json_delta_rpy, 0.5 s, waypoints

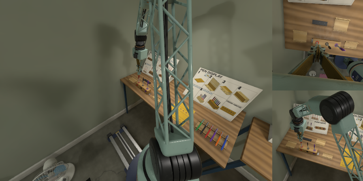R 670 -394 186, 0 0 -100, -100 0 0, 0. Camera 45 157 684, 58 -47 -67, -63 -78 0

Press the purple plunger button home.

{"arm": {"position": {"x": -82.2, "y": -0.6, "z": 1.9}, "rotation": {"roll": 0.1, "pitch": 0.1, "yaw": 0.0}}}
